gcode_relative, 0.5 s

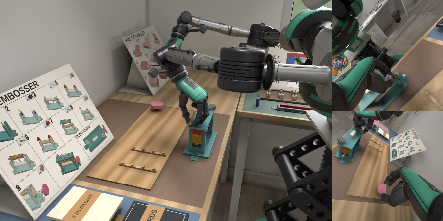R 552 -340 913, 0 1 -100, 50 87 1, 28, tips 15 25 124, 23 69 126, 6 68 126, -10 40 66, -21 39 60. L 460 -2 863, 0 -1 -100, 91 -42 0, 8, tips 16 -35 123, 23 -57 124, 5 -60 125, -10 -43 56, -21 -42 51. Base. Camera 459 859 1295, 9 -90 -42, -99 -10 1

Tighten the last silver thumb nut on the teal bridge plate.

T1 G91 G1 X0.0 Y0.0 Z0.0 A0.0 B0.0 C0.0 S28.3
T2 G91 G1 X0.0 Y0.0 Z0.0 A0.0 B0.0 C-8.4 S0.0
T2 M100 (thumb) -1.1 0.3 0.2
